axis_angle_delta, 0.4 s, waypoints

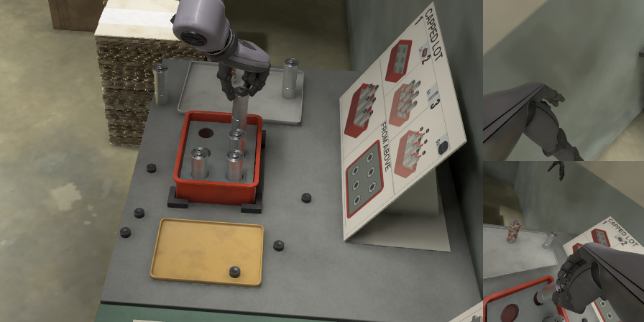R 429 -368 974, 0 0 -100, 64 77 0, 25, tips 15 26 124, 22 65 125, 5 66 126, -12 43 56, -28 40 51. L 591 424 1035, 0 0 -100, -100 0 0, 96, tips 15 12 123, 26 -105 124, 5 -106 125, -16 -106 122, -40 -102 103. Base. Camera 647 -1364 1751, -15 71 -69, 97 24 4

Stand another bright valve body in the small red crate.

right position: -0.2 0.0 -1.2; rotation: 0.94 0.18 -0.30 0.2; gripper: 1.1; thumb: 0.3 2.7 -0.9; index: -0.1 -1.3 -0.4; middle: 0.0 -1.5 -0.6; ring: 0.0 0.0 0.0; little: 0.0 -0.1 0.1
left position: 0.1 0.0 0.1; rotation: 0.73 -0.68 0.08 0.1
base: 0.0 -0.1 0.0
